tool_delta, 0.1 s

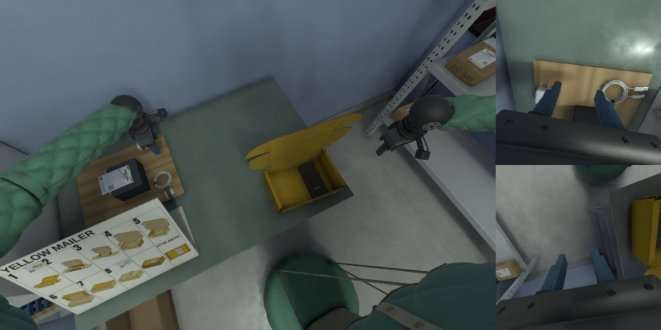R 448 704 351, 0 100 0, -94 0 -34, 40. L -371 745 408, 0 100 0, 32 0 -95, 57. Base. Camera 1655, -3 92 39, 100 3 0

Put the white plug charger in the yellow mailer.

R500500500500500500500 L463468505501500500500 B500500500
